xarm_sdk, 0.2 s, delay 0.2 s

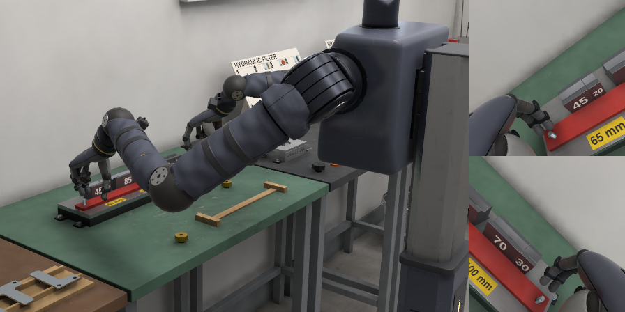R 661 -222 82, 0 0 -100, 99 12 0, 49, tips 15 15 124, 24 79 126, 7 78 125, -10 41 62, -22 40 55. L 674 197 79, 0 -1 -100, -100 -1 0, 49, tips 14 -14 124, 24 -78 125, 6 -79 125, -10 -41 62, -21 -40 56. Base. Camera -489 1329 689, 53 -79 -31, -83 -56 1
right.set_servo_cartesian([661.2, -221.9, 81.9, 179.8, 0.1, 96.9])
right.set_gripper_position(434)
right.move_thumb(15.1, 14.6, 124.2)
right.move_index(24.0, 79.3, 125.9)
right.move_middle(6.9, 78.0, 125.5)
right.move_ring(-9.9, 40.5, 61.7)
right.move_little(-21.9, 40.0, 55.2)
left.set_servo_cartesian([673.6, 196.9, 79.3, -179.9, -0.3, -89.5])
left.set_gripper_position(436)
left.move_thumb(14.5, -14.5, 124.2)
left.move_index(23.6, -78.5, 125.3)
left.move_middle(6.0, -78.9, 125.2)
left.move_ring(-9.6, -40.5, 62.4)
left.move_little(-21.3, -39.7, 55.7)
base.move(0.0, 0.0, 0.0)

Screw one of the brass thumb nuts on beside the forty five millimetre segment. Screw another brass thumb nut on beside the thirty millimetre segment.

right.set_servo_cartesian([622.2, -212.1, 81.6, 180.2, 0.1, 114.5])
right.set_gripper_position(427)
right.move_thumb(15.1, 15.5, 124.2)
right.move_index(24.0, 78.5, 125.9)
right.move_middle(5.9, 78.9, 125.5)
right.move_ring(-9.9, 40.5, 65.8)
right.move_little(-21.0, 39.7, 57.9)
left.set_servo_cartesian([589.7, 186.2, 73.0, -180.2, -0.1, -80.5])
left.set_gripper_position(431)
left.move_thumb(14.6, -14.4, 124.2)
left.move_ring(-9.7, -40.7, 64.9)
left.move_little(-21.0, -39.2, 58.8)
